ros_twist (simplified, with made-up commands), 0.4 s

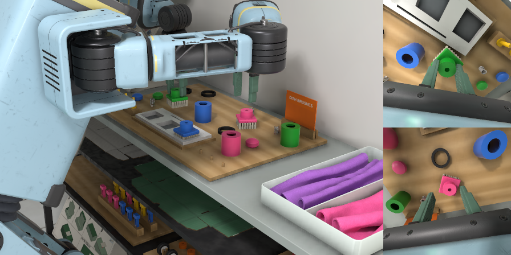R 560 -96 107, 0 0 -100, 0 100 0, 51. L 460 85 87, 2 -1 -100, -33 94 -1, 33. Base. Camera -385 -1217 612, 52 76 -38, 82 -57 0

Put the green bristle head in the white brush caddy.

right_twist: {linear: {x: 0.000, y: 0.000, z: 0.000}, angular: {x: 0.00, y: 0.00, z: 0.00}}
right_gripper: {position: 0.051}
left_twist: {linear: {x: -0.170, y: 0.004, z: -0.008}, angular: {x: 0.00, y: 0.00, z: 0.40}}
left_gripper: {position: 0.025}
cmd_vel: {linear: {x: 0.000, y: 0.000}, angular: {z: 0.000}}
